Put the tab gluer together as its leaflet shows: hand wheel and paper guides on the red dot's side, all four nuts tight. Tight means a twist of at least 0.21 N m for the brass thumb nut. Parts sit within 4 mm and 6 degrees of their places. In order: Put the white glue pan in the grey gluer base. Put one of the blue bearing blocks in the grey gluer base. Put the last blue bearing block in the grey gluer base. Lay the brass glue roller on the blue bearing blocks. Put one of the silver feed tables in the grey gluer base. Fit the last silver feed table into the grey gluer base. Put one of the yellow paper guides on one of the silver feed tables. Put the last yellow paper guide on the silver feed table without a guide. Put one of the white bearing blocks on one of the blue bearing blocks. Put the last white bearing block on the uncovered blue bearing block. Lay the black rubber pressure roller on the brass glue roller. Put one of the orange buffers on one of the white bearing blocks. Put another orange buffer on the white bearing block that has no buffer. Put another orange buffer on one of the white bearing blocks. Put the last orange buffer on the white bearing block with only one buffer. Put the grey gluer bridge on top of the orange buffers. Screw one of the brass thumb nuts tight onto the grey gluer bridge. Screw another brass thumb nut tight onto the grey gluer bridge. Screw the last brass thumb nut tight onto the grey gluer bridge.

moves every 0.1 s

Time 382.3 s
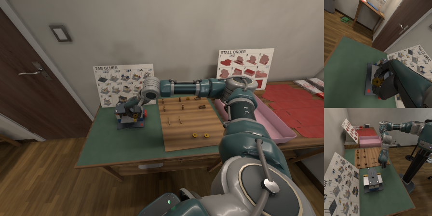C546 R459613345500600499406501534021t515528624i523563625m506564626r490542557l478541552e563561332 E470547

R451491528501512501500t501511497m500493497l500501499
R452493527500512501500t501512497
R453495526501511500500i499496499
R458499523501510500500r500500499e453499506
R465504519501509500500e460499503
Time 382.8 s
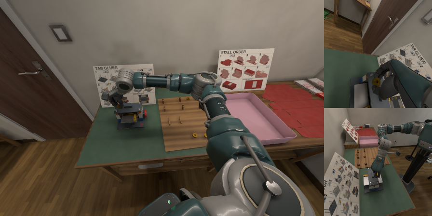C546 R434610360500600499415501552020t515528624i523562625m507564625r490543556l478542551e537562338 E470547

R477510513501506500500
R488514506501504500500
R496511502
Rt500507499i500498500m499495499
hold
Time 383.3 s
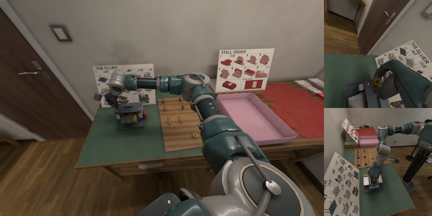C546 R428614364500600500419500558020t515528624i523562625m506564626r490543556l478542551e529563338 E470547

Rm500495498
Rt500506499i500499500
Rt500504499m500496498r500500501l501499501
Rt500504499m500497499r500499503l501499502
Ri500500499
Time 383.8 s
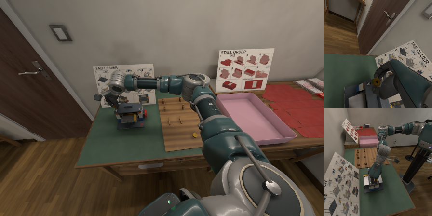C546 R428614364500600500419500558021t514527624i524562626m506564626r490542557l478541552e529563338 E470547

R500499498t500503499r500499503l500499502
R500499494m500497499l500499502
R499500490t500504499r500500502
R499500490t501508498i499497499m500495498r500501500
R499500492t501510498i499496500r500501498l501501498
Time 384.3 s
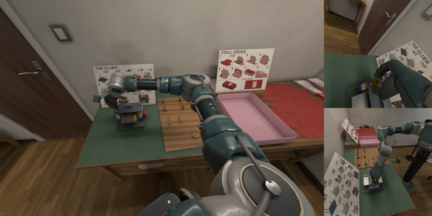C546 R428614362500600500419500558021t514527624i524562625m507564626r490542561l478540555e529563338 E470547

R500501495t501510498m499494498
Ri500496499r500501497
R500502499t501508498i500497499l500501498
R499502499t500506499i500498499m500496498
R499503499t500505499
